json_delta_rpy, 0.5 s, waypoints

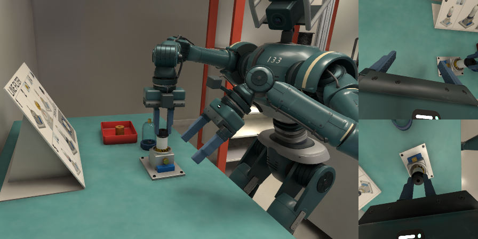R 496 67 122, 0 0 -100, -99 13 0, 25. L 496 258 150, 67 -15 -73, -22 -98 0, 110. Base. Camera 778 801 405, -39 -87 -30, -92 39 6

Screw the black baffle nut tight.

{"right": {"position": {"x": -0.4, "y": 0.3, "z": 1.0}, "rotation": {"roll": 0.0, "pitch": 0.0, "yaw": 20.1}, "grip": 0.36}, "left": {"position": {"x": 0.4, "y": 0.1, "z": 0.4}, "rotation": {"roll": -0.1, "pitch": -0.3, "yaw": -0.7}}, "base": {"forward": -0.2, "left": -0.4, "turn_left": 0.0}}
